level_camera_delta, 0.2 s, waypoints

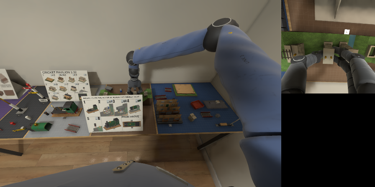R -55 643 585, -2 100 1, -100 -2 -3, 18, tips 0 -20 176, 15 20 178, -15 20 178. Base. Camera 749, 0 74 68, 100 0 0

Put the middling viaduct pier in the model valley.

R500506500500500500486t500518493i500487494m500484494 B500500500
